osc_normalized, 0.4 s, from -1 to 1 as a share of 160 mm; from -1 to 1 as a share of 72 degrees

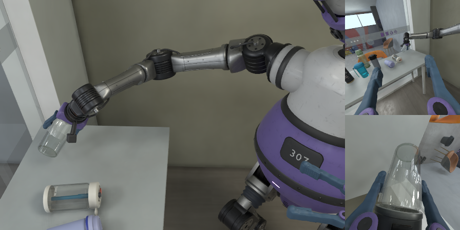R 603 -603 859, 31 -58 -76, 56 -53 63, 74. L 402 90 1040, 31 -95 -7, -95 -32 6, 100. Camera 836 193 1534, -52 -57 -64, -73 68 0

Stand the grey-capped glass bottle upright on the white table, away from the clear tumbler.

[-0.003, 0.000, 0.001, -0.201, 0.366, 0.481, -0.30, 0.000, 0.000, 0.000, 0.000, 0.000, 0.000, -1.00]
